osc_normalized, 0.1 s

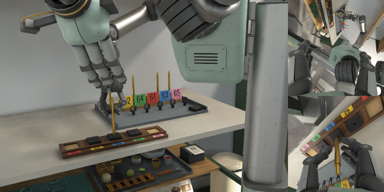R 455 -198 141, 0 0 -100, 99 14 0, 23, tips 0 -19 145, 23 22 146, 0 21 146, -23 23 146. L 205 367 478, 11 -88 -47, 24 -44 87, 126, tips 0 76 145, 23 -74 147, 0 -74 147, -23 -74 147. Base. Camera -37 876 527, 30 -91 -27, -95 -31 -3

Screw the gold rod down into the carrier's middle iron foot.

[0.003, 0.002, 0.001, -0.001, 0.001, 0.125, 0.64, 0.000, 0.000, 0.000, 0.000, 0.000, 0.000, 0.000, 0.000, 0.000, 0.000, 0.000, 0.000, 0.000, 0.000, 0.000, 0.000, 0.000, 0.000, -1.00, 0.000, 0.000, 0.000, 0.000, 0.000, 0.000, 0.000, 0.000, 0.000, 0.000, 0.000, 0.000, 0.000, 0.000, 0.000]
